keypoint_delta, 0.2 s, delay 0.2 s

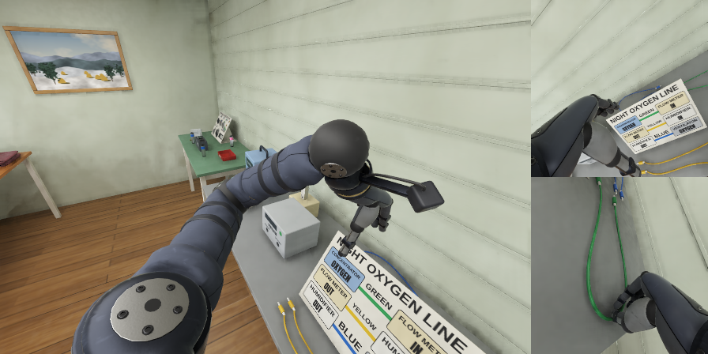R 659 780 -40, 31 95 -9, 28 0 96, 0, tips 15 39 124, 16 56 125, 7 44 74, -10 41 66, -22 39 59. L 187 292 305, 0 100 0, -82 0 -57, 96, tips 15 12 123, 21 -106 124, 4 -106 125, -13 -107 122, -28 -104 102. Base. Head 55 28. Camera 796, 0 47 88, 100 0 0

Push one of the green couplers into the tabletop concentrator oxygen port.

R490499486478505493488504499t501498501i500500500m500500500r500500500l500500500 L501500500
